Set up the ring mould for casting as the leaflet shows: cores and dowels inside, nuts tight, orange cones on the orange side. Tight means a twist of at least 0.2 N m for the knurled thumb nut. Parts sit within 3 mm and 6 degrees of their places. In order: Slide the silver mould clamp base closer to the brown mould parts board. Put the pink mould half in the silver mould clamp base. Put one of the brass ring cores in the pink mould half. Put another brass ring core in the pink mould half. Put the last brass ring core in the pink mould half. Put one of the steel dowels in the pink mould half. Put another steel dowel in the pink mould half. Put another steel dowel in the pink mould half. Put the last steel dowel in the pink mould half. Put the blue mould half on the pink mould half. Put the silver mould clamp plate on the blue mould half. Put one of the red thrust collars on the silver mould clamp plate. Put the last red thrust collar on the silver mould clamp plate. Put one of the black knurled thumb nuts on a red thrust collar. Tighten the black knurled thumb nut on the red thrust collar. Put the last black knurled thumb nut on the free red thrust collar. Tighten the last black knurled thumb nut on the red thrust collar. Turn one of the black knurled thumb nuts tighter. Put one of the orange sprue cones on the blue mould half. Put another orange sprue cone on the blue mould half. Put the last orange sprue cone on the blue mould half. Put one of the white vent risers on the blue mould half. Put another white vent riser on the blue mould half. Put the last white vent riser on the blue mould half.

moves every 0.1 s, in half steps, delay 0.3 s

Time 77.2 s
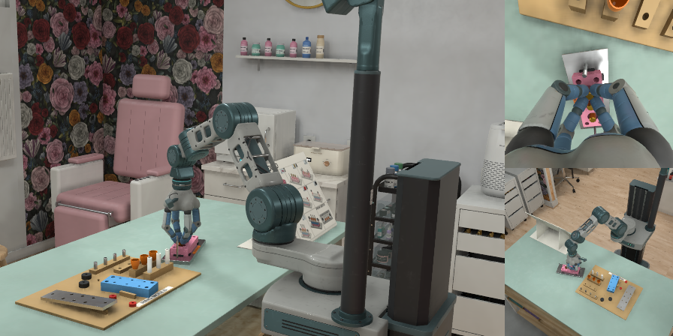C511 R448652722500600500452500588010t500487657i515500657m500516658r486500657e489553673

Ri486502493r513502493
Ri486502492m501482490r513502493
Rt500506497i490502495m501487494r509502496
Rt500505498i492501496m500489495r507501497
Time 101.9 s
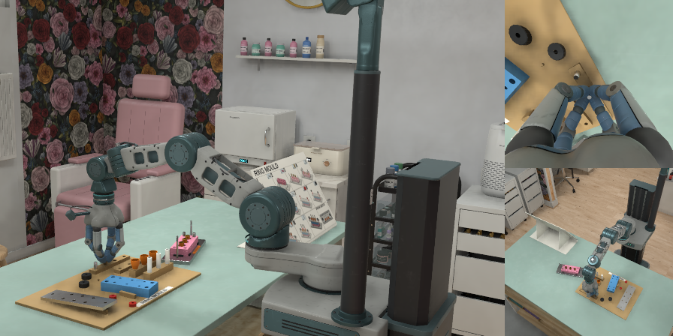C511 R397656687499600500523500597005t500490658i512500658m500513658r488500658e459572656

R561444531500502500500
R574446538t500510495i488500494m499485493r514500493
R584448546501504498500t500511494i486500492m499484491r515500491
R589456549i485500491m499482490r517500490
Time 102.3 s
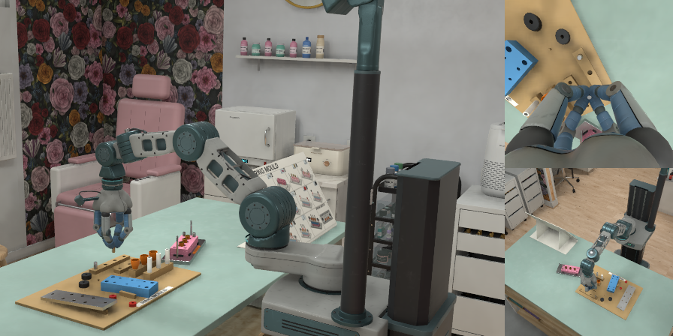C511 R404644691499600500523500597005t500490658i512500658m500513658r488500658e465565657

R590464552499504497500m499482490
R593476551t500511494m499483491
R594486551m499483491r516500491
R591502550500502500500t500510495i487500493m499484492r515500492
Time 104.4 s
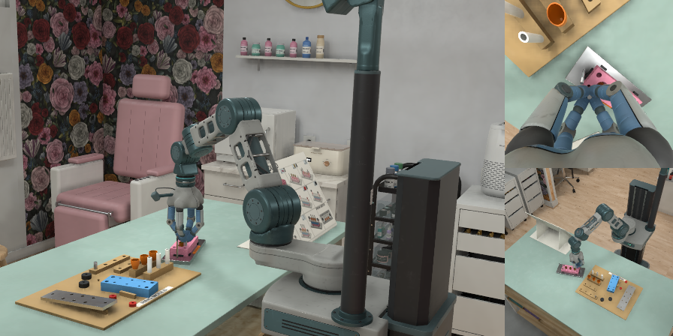C511 R452648716499600500528500596004t500490658i512500658m500513658r488500658e491549666

R498510499i490501494m499486493r512501494
R500510500i489501494m499485493r513501494
R500510500i490501495m499486493r512501494
R500510500i490501494m499486492r512501493
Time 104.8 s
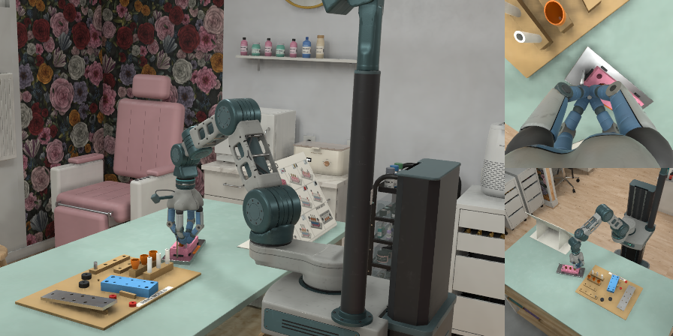C511 R452650716499600500528500596004t500490658i512500658m500513658r488500658e491549667

R500510500i490501494m499486492r513501493
R500508500i490501494m499486492r512501493
Ri490501495m499486493r512501494
Ri490501495m499486493r512501494
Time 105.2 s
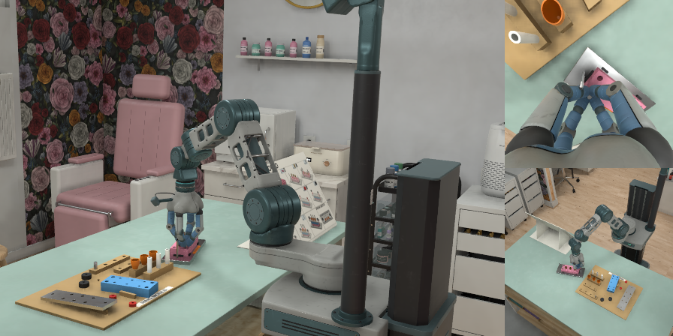C511 R452652716499600500528500596004t500490658i512500658m500513658r488500658e490550668

Ri490501495m499486492r512501493
Ri490501495m499486492r513501493
Rt500506497i492501496m499489494r510501495
Rt500502499i497500499m500496499r503500499
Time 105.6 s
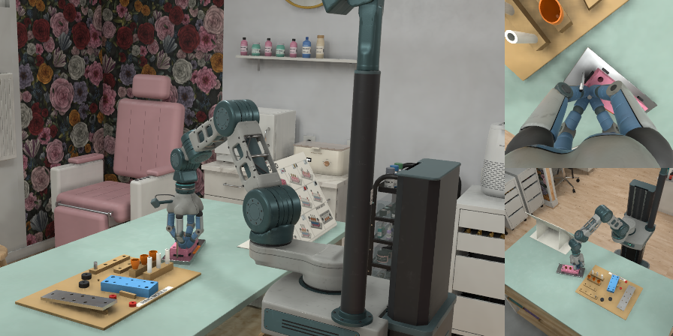C511 R452654716499600500528500596004t500490658i512500657m500513658r488500658e490550668

Rt500499500i501500500m500501500r499500500
Rt500497500i503500500m500503500r497500500
Rt500495499i505500499m500505499r495500499
Rt500492499i507500499m500506499r493500499
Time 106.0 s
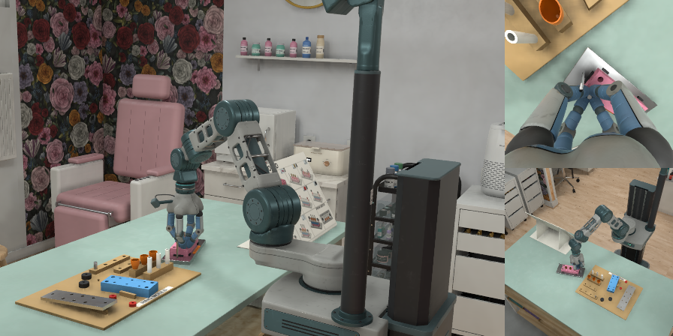C511 R452654716499600500528500596005t500489658i513500658m500514658r488500658e490550668

Rt500494500i503500500m500503500r496500500
Rt500497500
R500496500m500499500
R500480500t500501500r501500500
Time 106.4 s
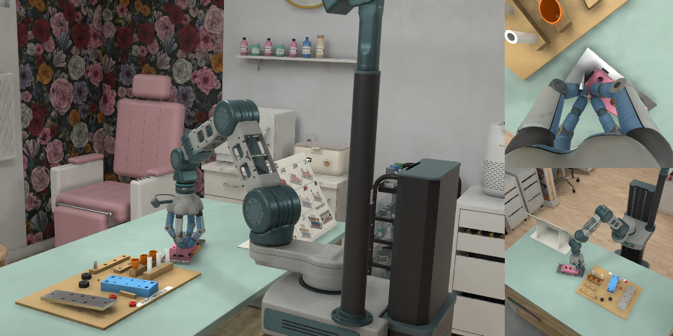C511 R452654716499600500528500596016t500484657i517500657m500518658r483500657e490550668

R498462499
R495440496
R486424491
R470414481
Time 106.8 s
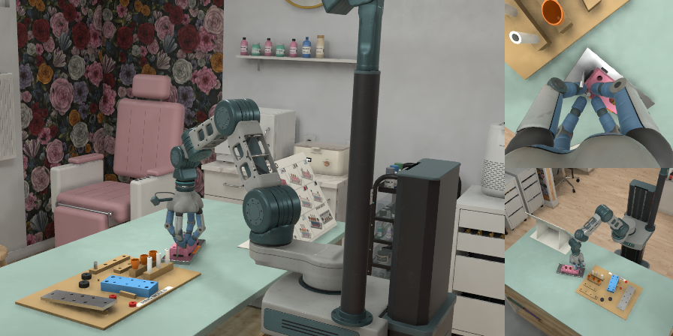C511 R451652716499600500528500596019t500481657i518500657m500519658r481500658e490550667

R453412469
R435426456498498499500
R421446447
R408472441500496500500
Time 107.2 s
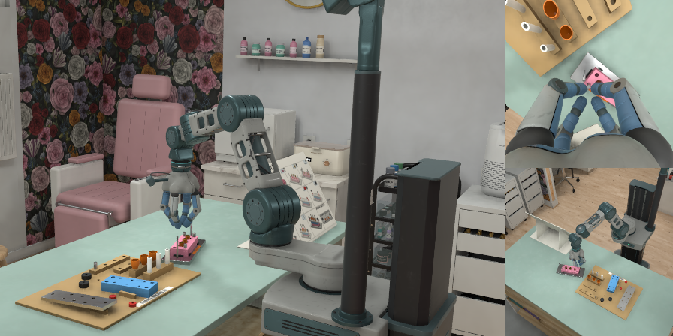C511 R448637714499600501528500596018t500482658i518500657m500519658r482500658e492547662

R404494440500496500500
R404512440
R406526442500498500500
R410536442500496500500
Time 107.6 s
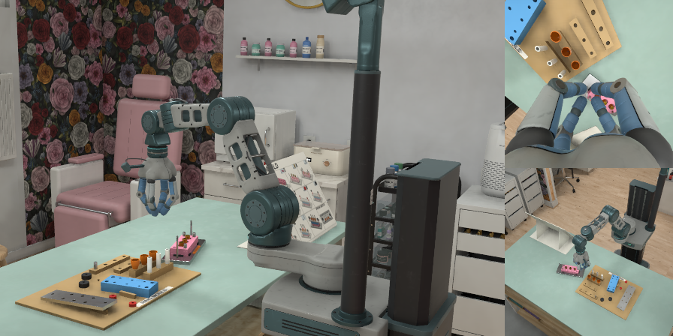C511 R430624703499600500526500596018t500482658i518500657m500519658r482500658e486548657

R413542440
R417548446499498502500
R426550451499498502500
R440548460
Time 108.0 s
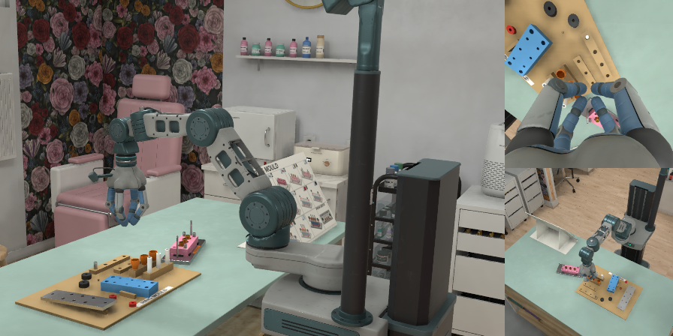C511 R410630690500600500524500597018t500482658i518500657m500519658r482500658e473555655

R453544469501498503500
R469536479
R481528487
R489514494
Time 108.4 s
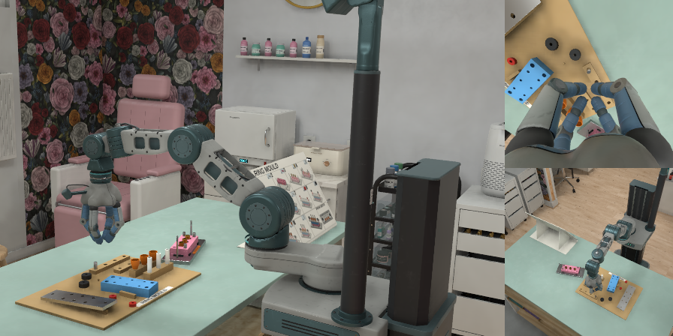C511 R395640680500600500523500597018t500482658i518500657m500519658r482500658e462566652

hold
hold
R502500501
hold
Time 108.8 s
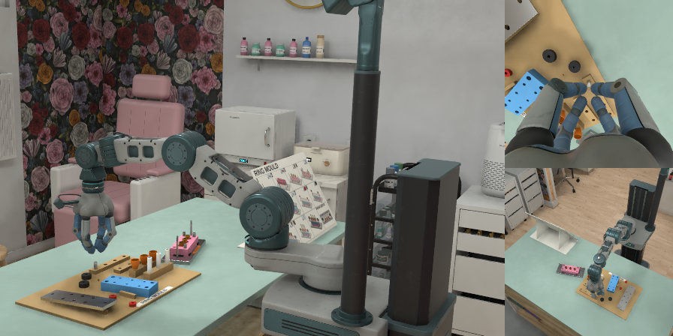C511 R391645678499600500523500597018t500482658i518500657m500519658r482500658e458571651

hold
R502516501
R501536503
R501546503
R502546501
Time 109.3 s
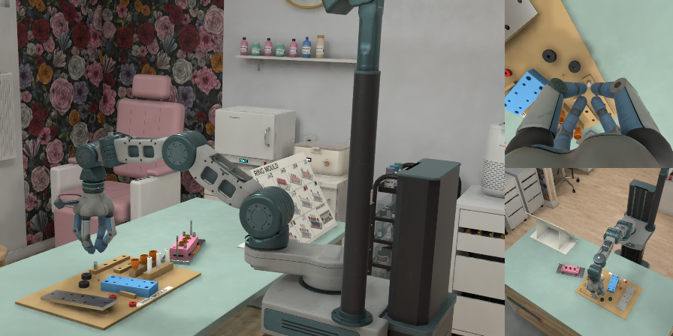C511 R392645678499600500523500597018t500482658i518500657m500519658r482500658e458570651

R503536499
R501524498
R500512500
hold
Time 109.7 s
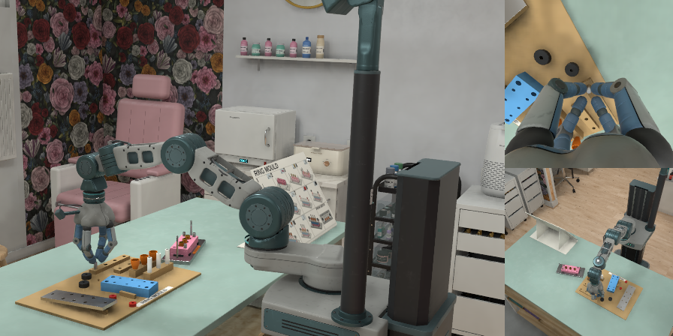C511 R392653678499600500523500597018t500482658i518500657m500519658r482500658e457572651

hold
hold
Rt500505500i495500500m500494500r505500500
hold
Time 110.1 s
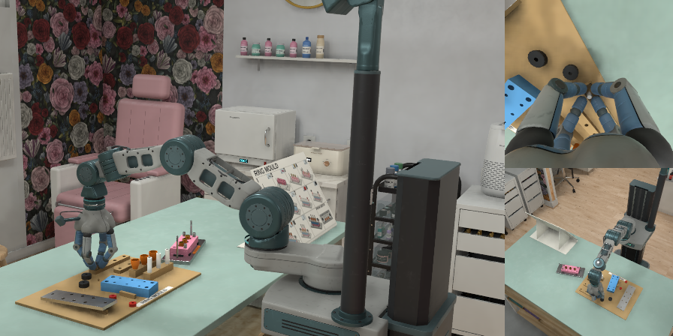C511 R392657678499600500523500597018t500482658i518500657m500519658r482500658e457573651

Rt500505500i495500500m500494500r506500500
Rt500505500i495500500m500494500r506500500
Ri495500500m500496500r506500500
Rt500503498i495500497m500495497r505500497
Rt500506495i490500493m500489493r510500493
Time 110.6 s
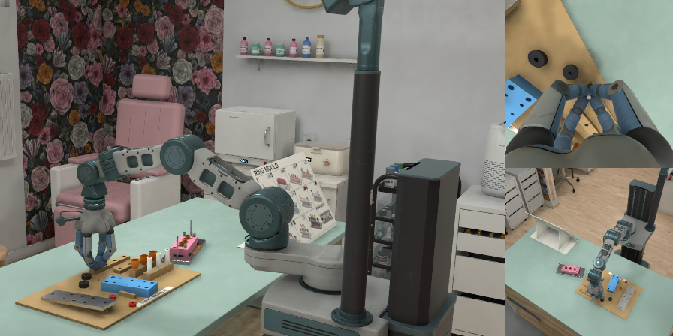C511 R392657678499600500523500597008t500486658i514500658m500514658r486500658e457573651

Rt500510493i485500490m500483489r515500489
Rm500484491r515500491
Ri486500492
hold
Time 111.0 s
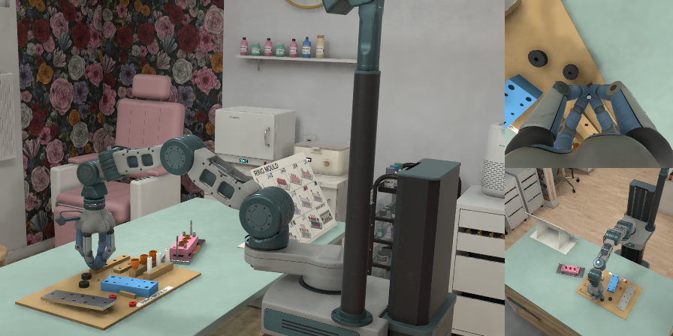C511 R392657678499600500523500597006t500488657i513500658m500512658r488500658e457573651

hold
R500486500
R501470503
R515460512498498499500
R532460524
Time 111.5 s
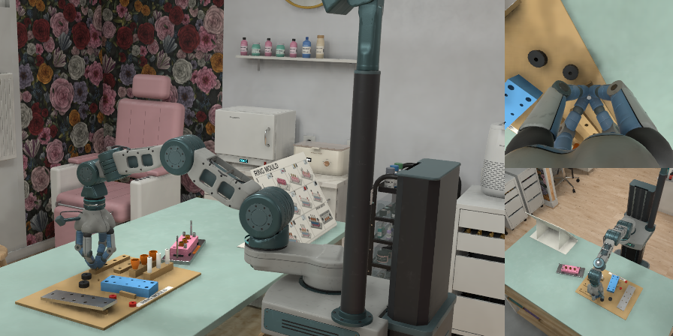C511 R392657678499600500523500597004t500488656i512500657m500512657r488500657e457573651

R552464539500496500500
R567470552500492500500
R576476562500490500500
R582482570499490497500
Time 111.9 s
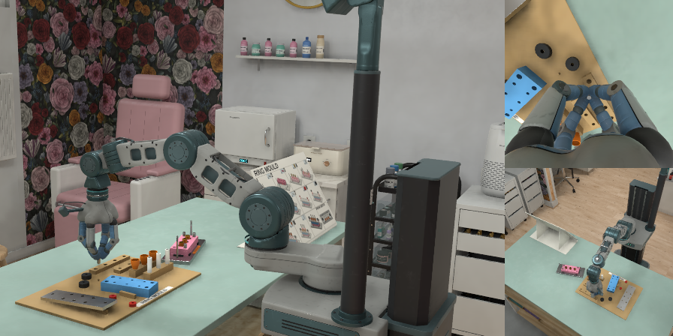C511 R395650680499600500522500598004t500488656i512500657m500512657r488500657e460569652

R585486572499488497500e547470524
R586492570500488500500
R585496565500488500500
R584500563501490498500
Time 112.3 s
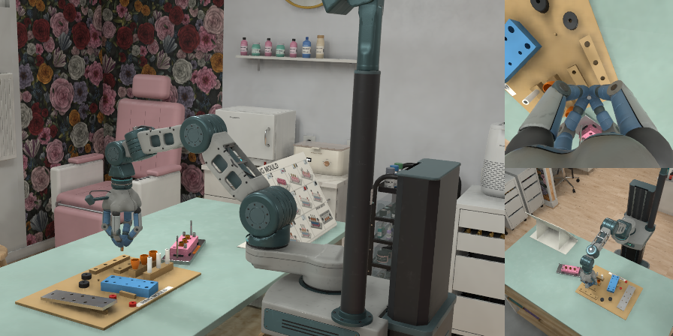C511 R411645693499600500516500599004t500488656i512500657m500512657r489500657e470559657

R577506558501492498500
R568510553501492498500
R555512544
R543514536500498500500t500508496
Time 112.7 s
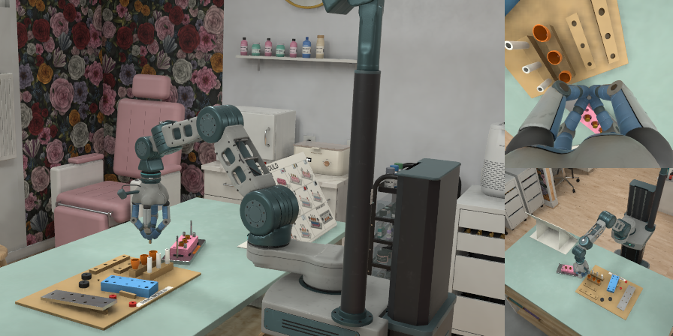C511 R429644707499600500507500600004t500488656i512500657m500512657r489500657e480553663

R526516522500498500500
R515516512
R505512504
R502504501
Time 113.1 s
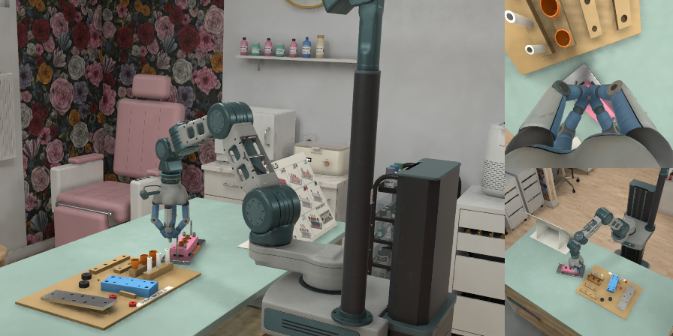C511 R441647717499600500503500600004t500488656i512500657m500512657r489500657e486552668

hold
hold
hold
hold
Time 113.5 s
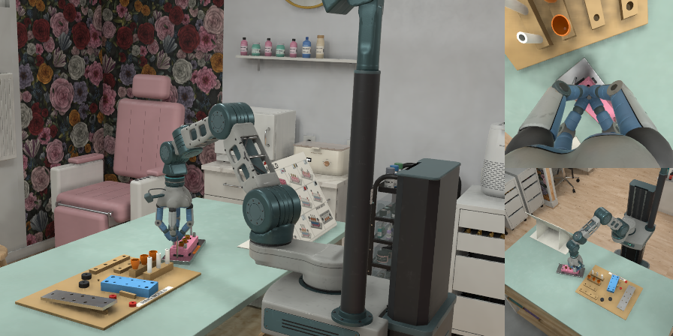C511 R443649718499600500502500600004t500488657i512500657m500512657r489500657e487553669

R499504497
R499508497
R501510498
R500510500
R500508500
R500508500
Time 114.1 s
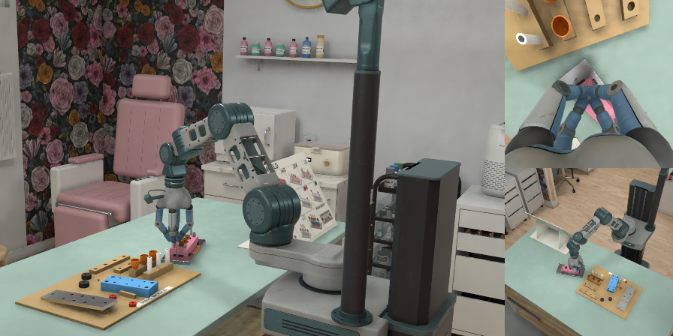C511 R443650718499600500502500600004t500488657i512500657m500512657r489500657e486553669

R501510498
R501514498
R500500500
Rm500484490
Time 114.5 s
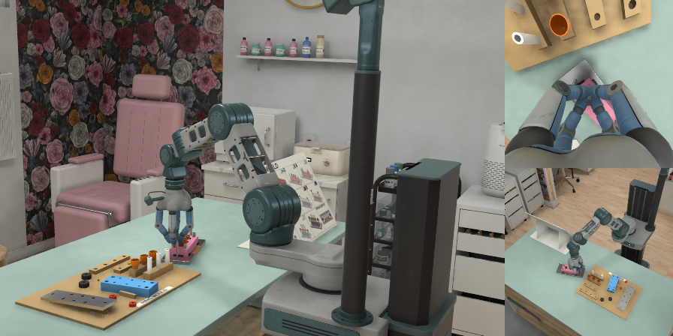C511 R443651718499600500503500600004t500488657i512500657m500512657r489500657e486553669

hold
hold
hold
hold
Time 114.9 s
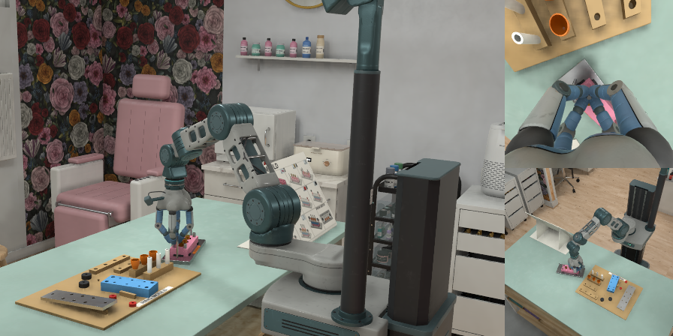C511 R443651718499600500503500600004t500488657i512500657m500512657r489500657e486553669

hold
R499500497
hold
R501500498
hold
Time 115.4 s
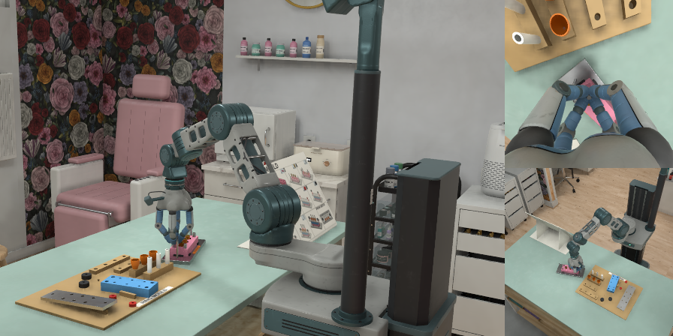C511 R443651718499600500502500600004t500488657i512500657m500512657r489500657e486553669

R503500499
R502502501
R501502503
R499500504
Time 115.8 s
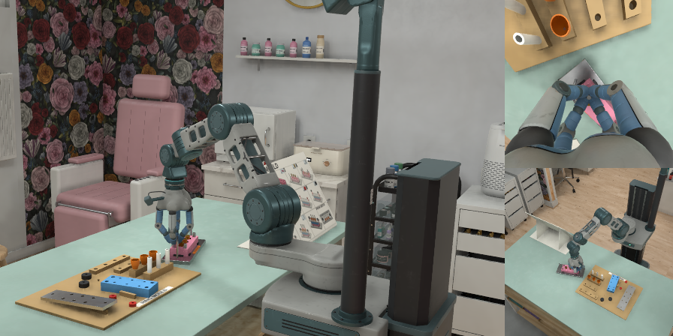C511 R443651718499600500502500600004t500488657i512500657m500512657r489500657e486553669

hold
R497500501
R496502499
R497502497
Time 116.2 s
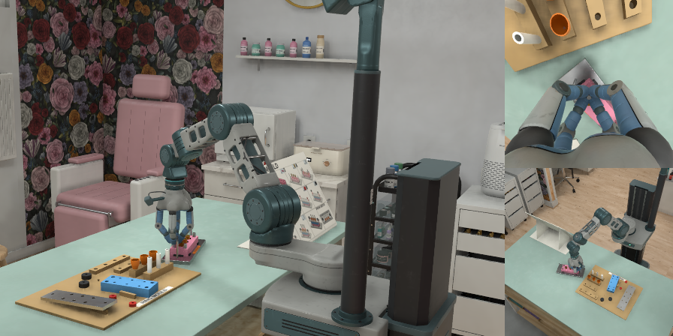C511 R443651718499600500502500600004t500488657i512500657m500512657r489500657e486553670

R498502495
R499500496
R503502497
R505502498
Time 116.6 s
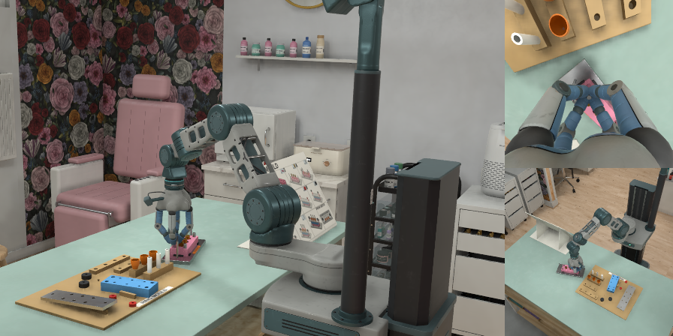C511 R443651718499600500503500600004t500488657i512500657m500512657r489500657e486553670

R504500499
R503500503
R502500505
R501502504
